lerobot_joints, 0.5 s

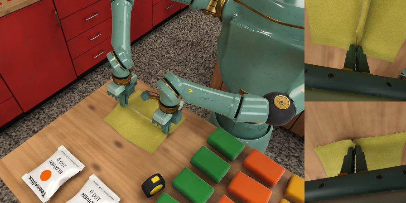R joints -53 128 39 103 116 -66 -33, 504 -341 26, 4 0 -100, -100 -4 -4, 5. L joints 86 -16 -84 58 104 -109 19, 497 -140 26, 4 -1 -100, -100 -2 -4, 4. Torso joints 247. Camera 914 146 750, -50 -42 -75, -64 76 0
{"right_j1.pos": -52.6, "right_j2.pos": 127.6, "right_j3.pos": 38.9, "right_j4.pos": 102.6, "right_j5.pos": 116.3, "right_j6.pos": -65.7, "right_j7.pos": -32.9, "right_grip.pos": 5, "left_j1.pos": 86.2, "left_j2.pos": -15.7, "left_j3.pos": -83.9, "left_j4.pos": 58.1, "left_j5.pos": 104.5, "left_j6.pos": -108.9, "left_j7.pos": 19.3, "left_grip.pos": 3, "t1.pos": 247.3}

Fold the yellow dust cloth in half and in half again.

{"right_j1.pos": -42.5, "right_j2.pos": 122.9, "right_j3.pos": 41.4, "right_j4.pos": 107.8, "right_j5.pos": 110.0, "right_j6.pos": -66.6, "right_j7.pos": -28.5, "right_grip.pos": 0, "left_j1.pos": 95.4, "left_j2.pos": -14.4, "left_j3.pos": -83.0, "left_j4.pos": 64.4, "left_j5.pos": 102.1, "left_j6.pos": -112.2, "left_j7.pos": 25.1, "left_grip.pos": 5, "t1.pos": 247.4}
